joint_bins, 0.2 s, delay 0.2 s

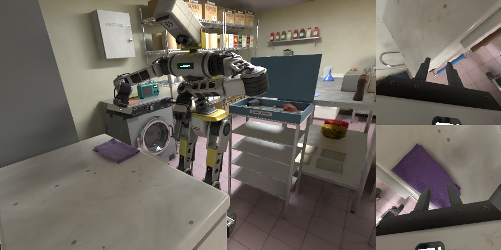R joints 69 38 -80 107 49 -78 8, 507 -124 953, 46 5 -89, 78 -49 38, 40. L joints 77 51 -98 135 37 -92 29, 402 198 960, 55 18 -82, -67 -48 -56, 40. Torso joints 466. Base. Camera 880 715 1266, -68 -64 -34, -67 74 -6

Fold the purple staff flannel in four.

127 115 133 112 136 118 145 103 128 128 128 128 128 128 128 92 128 128 128 128
